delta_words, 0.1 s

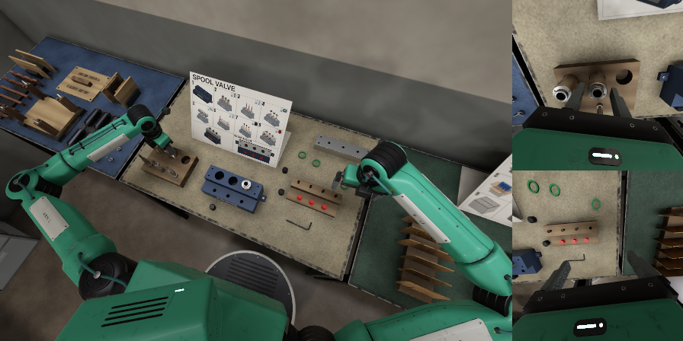R 251 709 228, 0 100 0, 95 0 -31, 110. L -424 840 472, 0 100 0, 78 0 -63, 49. Base. Camera 942, -6 92 39, 100 7 0

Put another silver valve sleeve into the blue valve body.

R right 0 L down 9 tipaway 0 B500500500
